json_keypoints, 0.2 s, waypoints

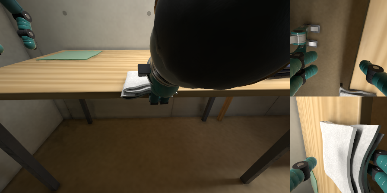R 464 -27 37, 86 6 -50, -50 -4 -86, 64, tips 0 -41 145, 12 40 147, -12 40 147. L 406 244 133, -5 -8 -100, 99 10 -6, 62, tips 0 40 146, 12 -39 147, -12 -39 147. Base. Head 0 32. Camera 188 0 154, 85 0 -53, 0 -100 0
{"right": {"points": [360.6, -33.9, 97.2, 485.2, -24.8, 73.2, 443.0, -28.4, 0.5], "thumb": [0.0, -41.3, 145.1], "index": [11.5, 40.0, 146.7], "middle": [-11.5, 39.9, 146.7]}, "left": {"points": [412.3, 253.4, 252.0, 446.3, 248.2, 130.0, 365.2, 239.9, 135.1], "thumb": [0.0, 40.0, 145.5], "index": [11.5, -38.6, 146.6], "middle": [-11.5, -39.0, 146.6]}, "base": [0.0, 0.0, 0.000], "head": [0.001, 0.559]}

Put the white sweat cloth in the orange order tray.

{"right": {"points": [360.7, -33.9, 96.4, 484.3, -25.0, 70.7, 444.0, -28.4, 1.3], "thumb": [0.0, -38.3, 145.1], "index": [11.5, 37.0, 146.7], "middle": [-11.5, 36.9, 146.7]}, "left": {"points": [412.3, 253.4, 252.0, 446.4, 248.2, 130.0, 365.1, 239.9, 135.1], "thumb": [0.0, 39.7, 145.5], "index": [11.5, -39.0, 146.6], "middle": [-11.5, -39.5, 146.3]}, "base": [0.1, 0.0, 0.000]}
